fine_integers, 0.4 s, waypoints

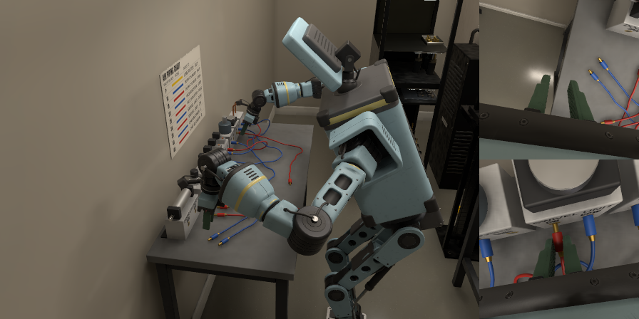R 598 -486 48, 43 1 -90, 2 -100 0, 13. L 486 446 187, 17 0 -99, 2 -100 0, 28. Base. Camera 148 1340 916, 22 -85 -48, -97 -23 -4
59815,-48582,4770,-30625,-232,-6860,1345,48553,44613,18730,31300,279,2639,2830,0,0,0

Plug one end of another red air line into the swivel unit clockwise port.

61903,-48584,4818,-30539,-254,-7200,44,48561,44614,18728,31299,278,2640,2830,-26,4,-9
